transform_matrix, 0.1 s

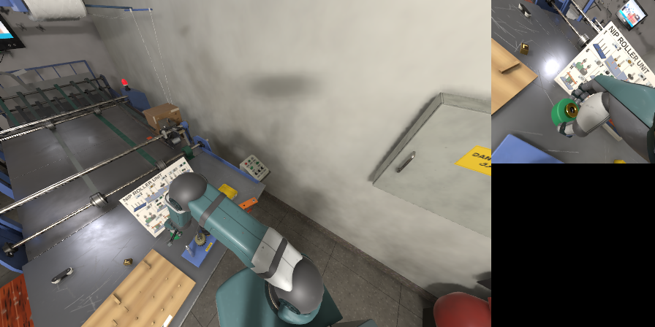R 500 375 120, -1 0 -100, 78 63 -1, 48, tips 16 14 125, 24 78 126, 7 77 125. Base. Camera 18 146 993, 68 -24 -69, -33 -94 0
matrix: -0.629 0.778 -0.006 0.500 0.778 0.629 -0.004 0.375 0.000 -0.007 -1.000 0.120; gripper: 0.048; thumb: 0.016 0.014 0.125; index: 0.024 0.078 0.126; middle: 0.007 0.077 0.125
base: 0.000 0.000 0.000

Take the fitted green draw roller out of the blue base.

matrix: -0.649 0.761 -0.003 0.511 0.761 0.649 0.003 0.405 0.004 0.000 -1.000 0.073; gripper: 0.033; thumb: 0.017 0.035 0.121; index: 0.023 0.068 0.124; middle: 0.006 0.066 0.122
